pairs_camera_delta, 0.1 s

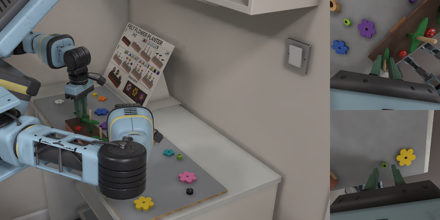R -102 204 1238, -2 90 44, 51 38 -77, 36. L -303 10 1552, -2 90 44, -42 39 -82, 20. Base. Camera 784, 1 -90 -44

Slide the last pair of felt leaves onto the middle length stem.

R: position x=+0 y=+0 z=+0 | L: position x=+0 y=+1 z=+0 rotation rx=+0.0 ry=-0.4 rz=-0.2 grip=+16 | base forward=+0 left=+0 turn_left=+0.0
